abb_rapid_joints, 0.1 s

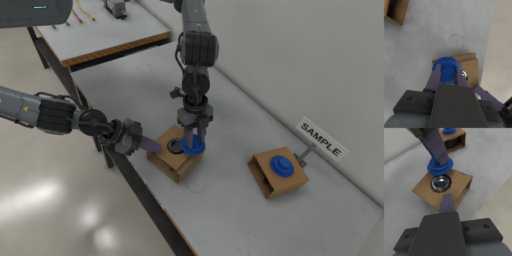R joints 62 -8 -69 55 -36 -12 54, 580 290 94, 29 78 -56, 94 -34 0, 0. L joints 94 52 -95 77 -76 -5 123, 615 406 131, 26 4 -97, 14 -99 0, 35. Torso joints 407. Base. Camera 954 156 710, -52 35 -78, 40 91 14
T_ROB_R: MoveAbsJ [61.6,-8.4,-69.3,55.3,-36.3,-12.5,53.6], vmax, fine, tool0;
T_ROB_R: g_MoveTo 0.0;
T_ROB_L: MoveAbsJ [94.2,51.6,-95.3,76.7,-75.9,-5.3,122.6], vmax, fine, tool0;
T_ROB_L: g_MoveTo 35.3;
Set_torso [407.2];
Set_base [0.0,0.0,0.0];

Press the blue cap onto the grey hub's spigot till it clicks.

T_ROB_R: MoveAbsJ [61.6,-8.5,-69.3,55.0,-36.3,-12.4,53.5], vmax, fine, tool0;
T_ROB_L: MoveAbsJ [94.1,51.7,-95.2,77.5,-76.1,-5.5,123.3], vmax, fine, tool0;
T_ROB_L: g_MoveTo 0.0;
Set_base [0.0,-0.1,0.0];
